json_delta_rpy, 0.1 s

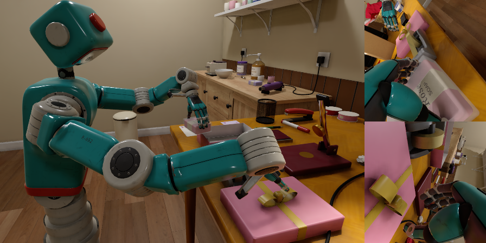R 507 -301 81, 66 -9 -75, 15 99 1, 34, tips 10 9 82, 14 53 83, 3 53 82, -9 53 81, -18 54 72. L 426 41 95, -1 0 -100, -21 98 0, 63, tips 10 14 78, 14 -76 78, 3 -76 79, -8 -76 77, -18 -69 67. Camera 224 -643 354, 21 92 -33, 97 -23 -2

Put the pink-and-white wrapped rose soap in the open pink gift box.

{"left": {"position": {"x": 5.9, "y": -0.3, "z": 0.5}, "rotation": {"roll": 0.0, "pitch": -0.2, "yaw": 4.1}}}
